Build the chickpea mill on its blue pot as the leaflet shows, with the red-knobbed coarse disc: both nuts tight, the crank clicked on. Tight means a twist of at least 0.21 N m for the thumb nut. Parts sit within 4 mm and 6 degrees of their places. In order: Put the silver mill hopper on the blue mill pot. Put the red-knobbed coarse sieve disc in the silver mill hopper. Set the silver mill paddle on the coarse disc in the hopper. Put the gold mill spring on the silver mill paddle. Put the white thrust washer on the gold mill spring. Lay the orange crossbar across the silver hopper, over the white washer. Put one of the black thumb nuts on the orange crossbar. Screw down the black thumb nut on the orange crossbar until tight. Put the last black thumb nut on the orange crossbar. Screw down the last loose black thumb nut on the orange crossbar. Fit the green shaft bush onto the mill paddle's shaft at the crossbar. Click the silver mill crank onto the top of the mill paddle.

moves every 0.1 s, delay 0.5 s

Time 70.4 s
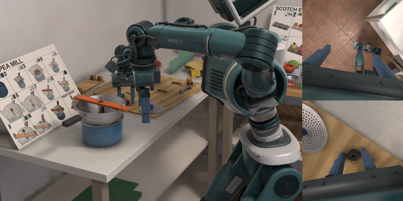C522 R469698741499600500402499482042e533629778 L492635566500600500491500600110e559582531

R499487500
R499479500
R500474500
R500482500
hold
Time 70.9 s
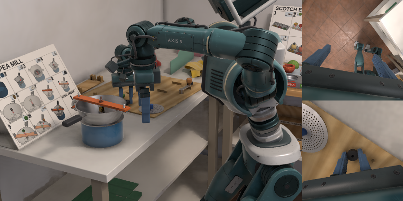C522 R469698741499600499402499482027e533629778 L492634566500600500491500600110e559582531

R500500500
hold
R500498498500499500500
R499489488500492500500
R499479474500484500500
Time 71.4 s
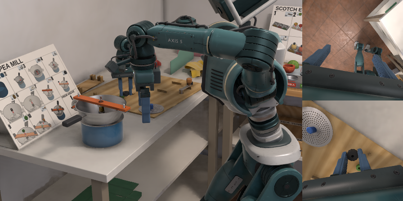C522 R469688741499600499402499482027e534628779 L493634566500600500491500600110e559582531

R500475460500477500500
R501475452500473500500
R502475447500471500500e470489484
R502473444500469500500e466485479
R500473444500468500500
R498474445500468500500
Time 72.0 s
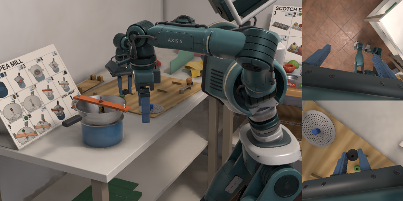C522 R469684736499600499405499470027e531627778 L492634566500600500491500600110e559582531

R498475446500468500500
R499477446500467500500
R500482445499467499500
R500487443499467499500
R499490445500468500500e474490458
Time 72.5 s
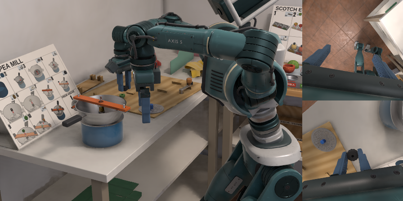C522 R470670708499600500435499424027e515621768 L493635566500600500491500600110e559583531

R499491447500470501500
R500492453499474501500
R500494459499476500500
R500497467500480500500
R500500472500483500500
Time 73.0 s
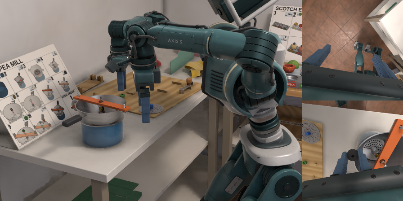C522 R470659678501600499490499400027e497615747 L492634566500600500491500600110e559583531

R500503478500487500500
R499505485500491500500
R500504492
R500502498499499500500
R500500500
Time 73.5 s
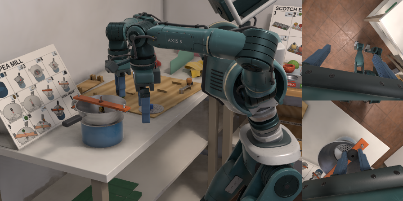C522 R471655654501600500538499408027e488612726 L492635566500600500491500600110e559582531

hold
R501500500
R505503504
R509505507
R507506505
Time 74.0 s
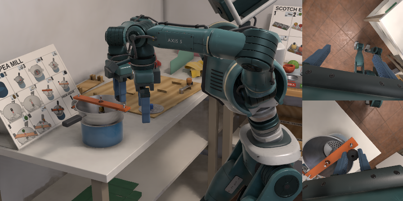C522 R471657647501600500551499414027e487613719 L492634566500600500491500600110e559582531

R503505502500499500500
R500506500500492500500
R500506500500485500500
R500505500500481500500
R500504500500481500500
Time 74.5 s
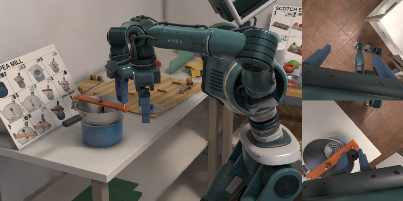C522 R473658648501600499551499414027e487614721 L492634566500600500491500600110e559582531

R500502500501481500500
R500501501501482500500
R500500500500489500500
hold
hold
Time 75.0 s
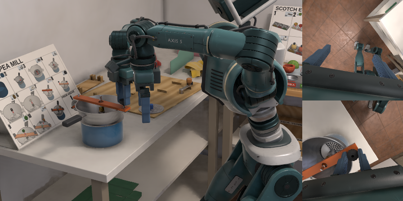C522 R473661649501600499566499425027e487616722 L492634566500600500491500600110e559582531

R500503500
R500505500
R500505501
R500503501500504500500e501497502
R500503501500523500500
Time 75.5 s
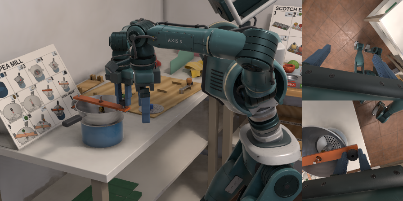C522 R473661649501600500582499443027e487617722 L492634566500600500491500600110e559582531

R500503501500544500500
R500503501500554500500
R500503501500557500500
R499503501500557500500
R499503501500557500500
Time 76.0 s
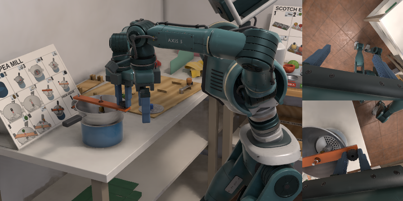C522 R473662649501600500581499441027e487617722 L493635566500600500491500600110e559583531

R499503501500557500500e501494500
R499503501500557500500
R500503501500557500500
R500503501500557500500
R500503501500558500500
